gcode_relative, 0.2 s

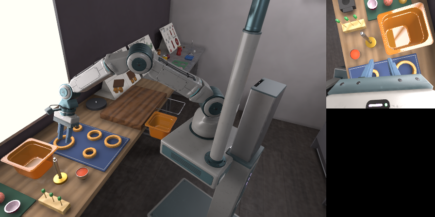R 508 504 151, -9 35 -93, 98 21 -2, 40. Base. Camera -286 795 833, 52 -66 -55, -76 -65 7

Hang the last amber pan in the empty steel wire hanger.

G91 G1 X6.1 Y28.6 Z2.2 A0.8 B0.0 C3.4 S40.0
